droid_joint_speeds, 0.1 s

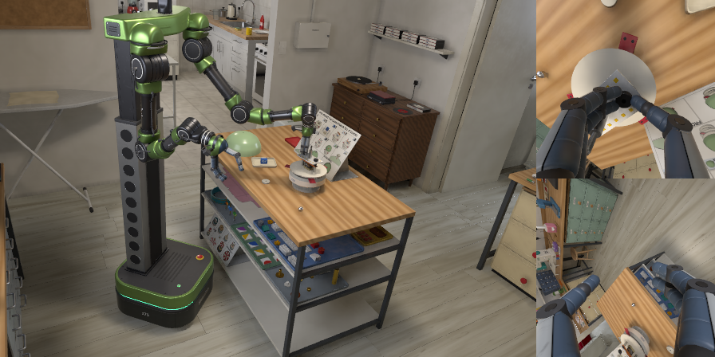R joints 27 -10 141 26 -55 154, 504 -362 327, 62 -12 -78, -78 -1 -62, 72, tips 0 -45 145, 12 44 147, -12 44 147. L joints 2 36 70 -37 -105 -96, 666 292 187, 1 -7 -100, -10 99 -7, 13, tips 0 15 144, 12 -14 145, -12 -15 146. Torso joints 719. Base. Camera 1010 -1755 1093, -22 86 -47, 95 29 9

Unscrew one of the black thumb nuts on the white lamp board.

[0.00, 0.00, 0.00, 0.00, 0.00, 0.00, 0.42, 0.000, 0.000, 0.000, 0.000, 0.000, 0.000, 0.000, 0.000, 0.000, -0.01, -0.03, 0.05, 0.00, 0.02, -0.09, 1.00, 0.000, 0.080, 0.040, 0.000, -0.050, 0.020, 0.000, -0.070, 0.030, 0.000, 0.000, 0.000, 0.00]
